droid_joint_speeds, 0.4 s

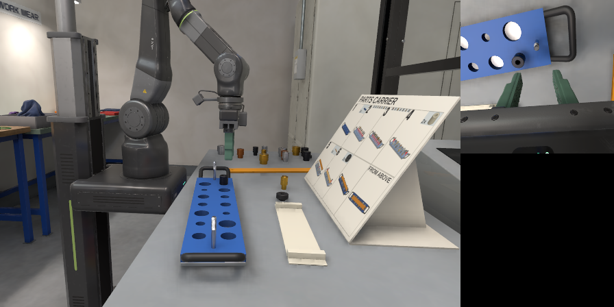R joints 13 16 117 0 47 -12, 335 -133 99, 0 -1 -100, 1 100 -1, 45. Torso joints 416. Base. Camera 379 -954 264, -5 98 -20, 100 6 2

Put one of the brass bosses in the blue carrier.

[-0.73, 0.01, -0.05, 0.00, 0.04, 0.74, 0.59, 0.000, 0.000, 0.000, 0.000]
